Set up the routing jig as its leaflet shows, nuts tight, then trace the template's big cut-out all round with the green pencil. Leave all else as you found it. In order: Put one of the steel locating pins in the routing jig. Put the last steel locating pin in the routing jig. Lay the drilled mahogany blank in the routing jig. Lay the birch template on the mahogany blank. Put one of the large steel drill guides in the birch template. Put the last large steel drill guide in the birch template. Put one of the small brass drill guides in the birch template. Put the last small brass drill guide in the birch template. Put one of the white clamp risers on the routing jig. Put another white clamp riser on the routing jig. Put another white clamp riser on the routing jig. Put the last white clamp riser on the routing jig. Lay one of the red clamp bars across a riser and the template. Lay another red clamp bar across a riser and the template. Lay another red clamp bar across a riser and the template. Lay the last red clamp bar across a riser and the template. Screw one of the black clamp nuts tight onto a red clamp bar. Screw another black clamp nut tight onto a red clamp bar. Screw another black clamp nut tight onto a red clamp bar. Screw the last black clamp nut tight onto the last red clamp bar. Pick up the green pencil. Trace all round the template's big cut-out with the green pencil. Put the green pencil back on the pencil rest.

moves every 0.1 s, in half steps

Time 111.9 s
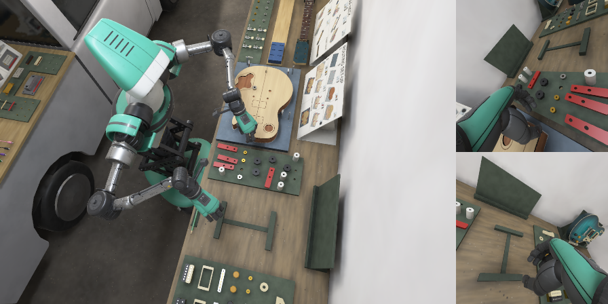C564 R467772322500600501578501438028t515525624i521568625m504569625r488569622l473571609e368751321 L500795410499600501441499581034t515478625i524429625m507429625r490460566l479461560e477752517

L475498397500506500500e513496406
L477498400498506499500e506498406
L481500401499506498500e499500408
L483500399499506498500e492500406
L483506401498506499500e485504408
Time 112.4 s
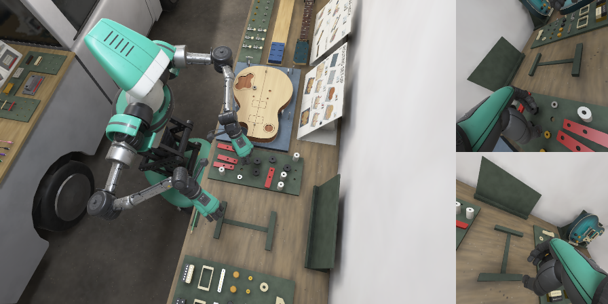C564 R467772322500600501578501438028t515525624i521568625m504569625r488569622l473571609e368751321 L494796382499600501446498584034t515478625i524429625m507429625r490460566l479461560e478751490

L485522421498506499500e484510427
L488538447
L494548471
L498546487
L501528496
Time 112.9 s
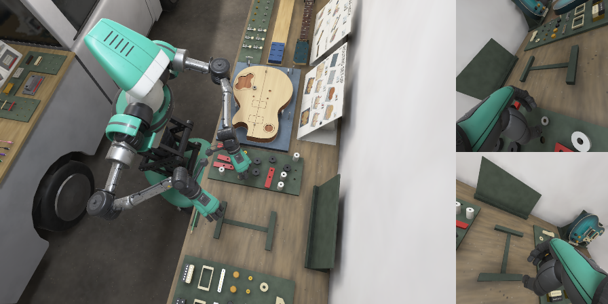C564 R467772322500600501579501438028t515525624i521568625m504569625r488569622l473571609e368751321 L492806371499600501447499585034t515478625i524429625m507429625r490460566l479461560e475755477

hold
hold
hold
L499522502
L499542504
L497546503
